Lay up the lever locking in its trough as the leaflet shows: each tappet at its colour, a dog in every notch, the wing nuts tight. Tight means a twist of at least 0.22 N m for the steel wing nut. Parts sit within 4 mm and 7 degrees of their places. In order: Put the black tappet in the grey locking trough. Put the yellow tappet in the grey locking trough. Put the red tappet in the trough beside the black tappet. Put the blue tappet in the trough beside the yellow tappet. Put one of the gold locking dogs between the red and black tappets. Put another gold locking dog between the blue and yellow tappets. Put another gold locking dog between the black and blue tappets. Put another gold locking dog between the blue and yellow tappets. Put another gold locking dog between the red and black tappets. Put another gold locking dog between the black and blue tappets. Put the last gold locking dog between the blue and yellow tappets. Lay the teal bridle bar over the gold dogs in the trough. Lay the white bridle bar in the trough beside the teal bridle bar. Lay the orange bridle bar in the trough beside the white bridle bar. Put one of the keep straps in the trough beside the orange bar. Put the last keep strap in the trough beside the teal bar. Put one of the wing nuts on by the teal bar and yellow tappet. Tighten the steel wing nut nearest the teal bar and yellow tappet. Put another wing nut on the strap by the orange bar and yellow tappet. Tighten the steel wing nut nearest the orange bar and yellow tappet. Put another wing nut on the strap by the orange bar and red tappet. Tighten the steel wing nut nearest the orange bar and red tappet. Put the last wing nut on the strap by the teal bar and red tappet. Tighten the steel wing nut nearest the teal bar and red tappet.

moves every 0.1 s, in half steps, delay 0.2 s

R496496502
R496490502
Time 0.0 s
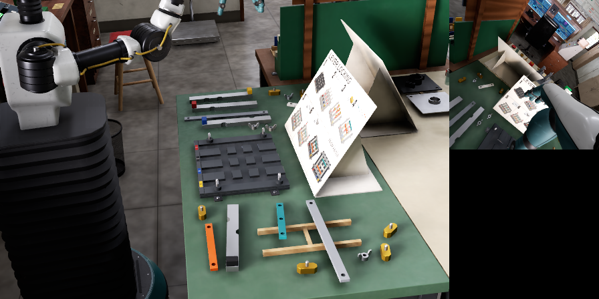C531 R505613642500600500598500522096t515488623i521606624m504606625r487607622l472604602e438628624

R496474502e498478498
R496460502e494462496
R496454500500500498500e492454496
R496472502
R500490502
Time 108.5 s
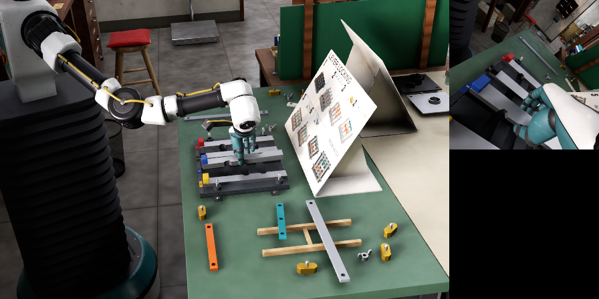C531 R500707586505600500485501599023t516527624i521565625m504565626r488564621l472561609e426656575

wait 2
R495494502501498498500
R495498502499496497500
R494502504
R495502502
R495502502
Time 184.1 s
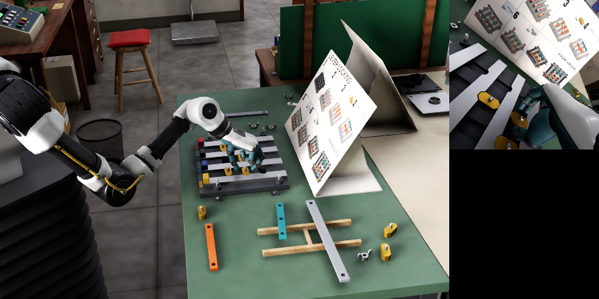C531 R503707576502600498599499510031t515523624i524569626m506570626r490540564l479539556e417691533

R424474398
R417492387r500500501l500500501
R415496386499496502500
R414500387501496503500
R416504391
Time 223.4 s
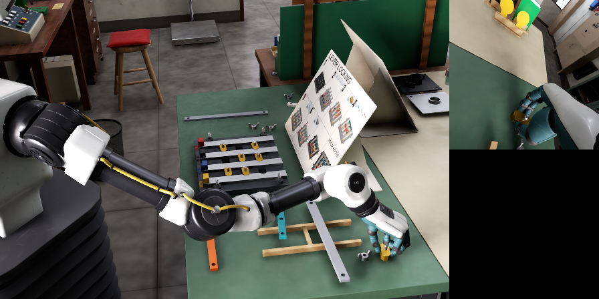C531 R584715489500600500599500487015t515530624i524560625m506560626r490541558l479540553e482666465

R444422567503494500500
R423456594503492500500
R413478607503492500500m500492496r500501499l500501499
R413492610506492500500
R413496613506492500500
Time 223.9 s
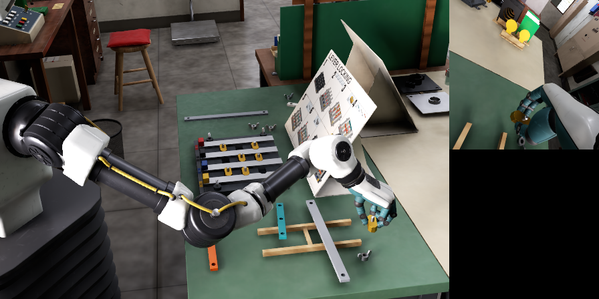C531 R573699503501600501600499491015t515530624i524560625m506560626r490542557l478541552e481667461

R414496612506490500500
R413496610504490502500
R413498607504490502500
R413498607504492502500
R413498607503492500500
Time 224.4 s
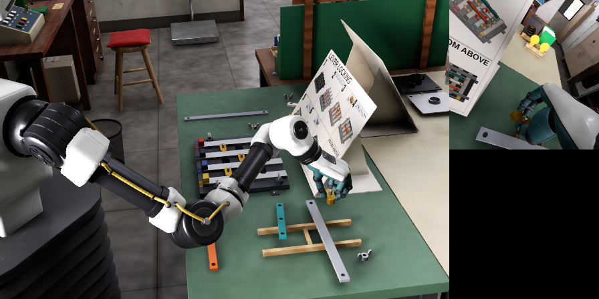C531 R555699527501600505600499498015t515530624i524560625m506560625r490543556l478542551e474677473

R412496612504492499500
R413496610504490499500
R414496612506490500500
R416500610504492502500
R415508609504492502500
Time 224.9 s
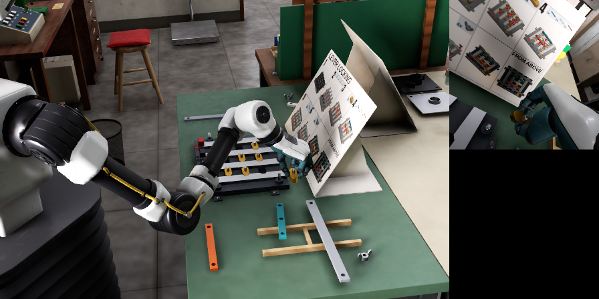C531 R534700554500600508600499505015t515530624i524560625m506560625r490543556l478542551e459686496

R429522589503492500500
R452532558503494500500
R479530524
R492520507
hold
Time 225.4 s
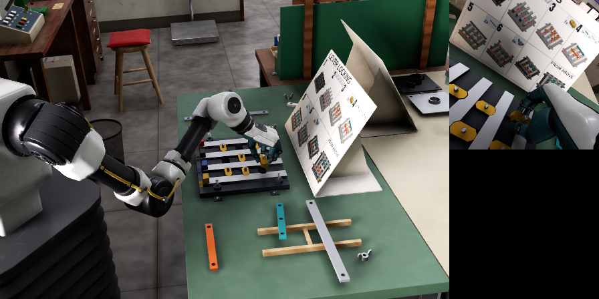C531 R517704577499599511599500511015t515530624i524560625m506560625r490543556l478542551e443686514

hold
hold
hold
R497496500497504497500
R499496498495506497500
R497498500495504497500
